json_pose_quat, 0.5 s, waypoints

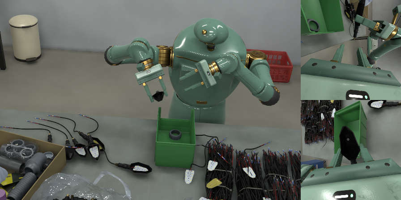R 717 -239 959, 47 44 -76, 21 -90 -39, 51. L 620 -134 969, 21 -87 -45, -35 -50 79, 40. Camera 2140 -228 1875, -84 -3 -55, -6 100 4
{"right": {"position": [0.717, -0.239, 0.959], "rotation": [0.221, -0.937, -0.051, -0.265], "gripper": 0.051}, "left": {"position": [0.620, -0.134, 0.969], "rotation": [0.492, 0.845, -0.100, 0.184], "gripper": 0.040}}

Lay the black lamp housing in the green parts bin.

{"right": {"position": [0.762, -0.179, 0.937], "rotation": [0.082, -0.977, -0.106, -0.166], "gripper": 0.041}, "left": {"position": [0.617, -0.043, 0.975], "rotation": [0.489, 0.847, -0.103, 0.180]}}
